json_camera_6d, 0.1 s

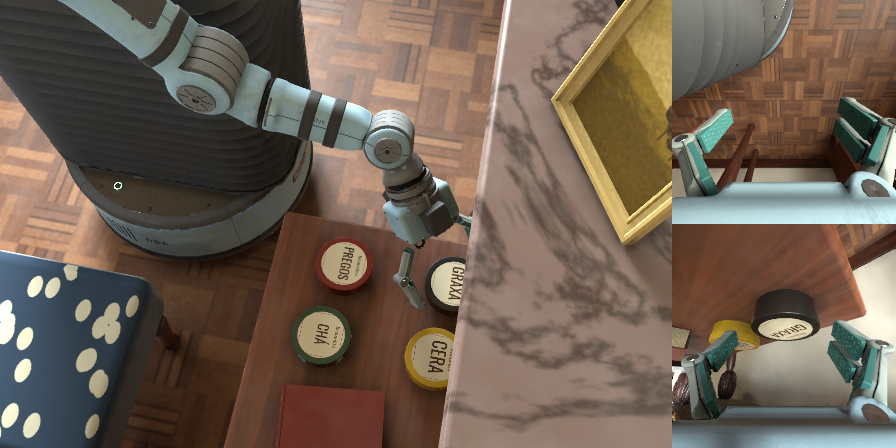R 164 77 1011, 42 80 44, 81 -54 22, 110. L -17 -486 1248, 4 41 91, 21 -90 39, 120. Camera 1470, -3 -41 -91
{"right": {"position": [0.164, 0.077, 1.011], "rotation": [-0.412, -0.264, 0.872, 0.810, -0.543, 0.219], "gripper": 0.110}, "left": {"position": [-0.017, -0.486, 1.248], "rotation": [-0.978, -0.174, 0.116, 0.206, -0.896, 0.393], "gripper": 0.120}}

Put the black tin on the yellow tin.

{"right": {"position": [0.166, 0.081, 1.021], "rotation": [-0.414, -0.271, 0.869, 0.810, -0.545, 0.216], "gripper": 0.070}, "left": {"position": [-0.017, -0.485, 1.248], "rotation": [-0.978, -0.175, 0.115, 0.206, -0.896, 0.394], "gripper": 0.120}}
